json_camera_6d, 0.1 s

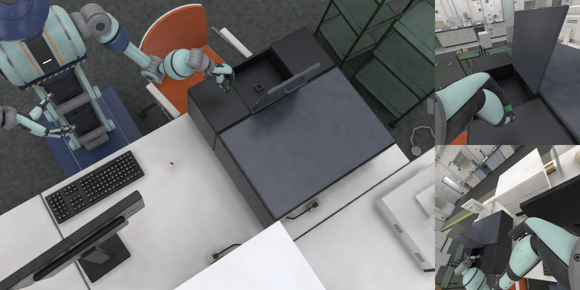R -491 -104 1341, 61 -52 59, 52 83 19, 96, tips 15 -12 123, 21 106 124, 4 106 125, -13 107 122. L 40 -241 1789, 15 65 74, -85 47 -23, 0, tips 15 -37 124, 16 -59 125, 6 -45 64, -10 -42 56. Camera 1969, 6 -33 -94
{"right": {"position": [-0.491, -0.104, 1.341], "rotation": [0.591, -0.194, -0.783, 0.523, 0.831, 0.189], "gripper": 0.096, "thumb": [0.015, -0.012, 0.123], "index": [0.021, 0.106, 0.124], "middle": [0.004, 0.106, 0.125], "ring": [-0.013, 0.107, 0.122]}, "left": {"position": [0.040, -0.241, 1.789], "rotation": [0.498, 0.598, -0.629, -0.854, 0.466, -0.233], "gripper": 0.000, "thumb": [0.015, -0.037, 0.124], "index": [0.016, -0.059, 0.125], "middle": [0.006, -0.045, 0.064], "ring": [-0.010, -0.042, 0.056]}}

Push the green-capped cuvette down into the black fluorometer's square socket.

{"right": {"position": [-0.491, -0.104, 1.341], "rotation": [0.591, -0.195, -0.783, 0.523, 0.831, 0.188], "gripper": 0.096, "thumb": [0.015, -0.012, 0.123], "index": [0.021, 0.106, 0.124], "middle": [0.004, 0.106, 0.125], "ring": [-0.013, 0.107, 0.122]}, "left": {"position": [0.080, -0.276, 1.805], "rotation": [0.508, 0.587, -0.630, -0.845, 0.482, -0.232], "gripper": 0.000, "thumb": [0.016, -0.051, 0.119], "index": [0.018, -0.046, 0.120], "middle": [0.006, -0.045, 0.063], "ring": [-0.010, -0.042, 0.056]}}
